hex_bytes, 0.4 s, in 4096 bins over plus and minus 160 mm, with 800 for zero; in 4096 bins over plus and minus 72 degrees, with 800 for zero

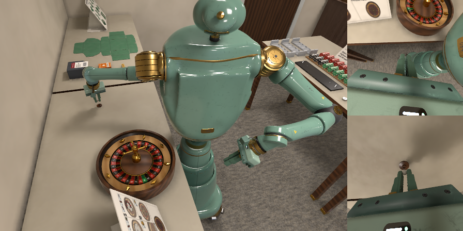R -440 861 1044, -8 98 17, -91 0 -42, 11. L 234 732 515, -66 75 1, 3 0 100, 4. Base. Camera 1754, 2 68 73, 100 -3 0

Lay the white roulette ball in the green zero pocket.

AAC88C634800800800EAB800800800800800800EF2800800800
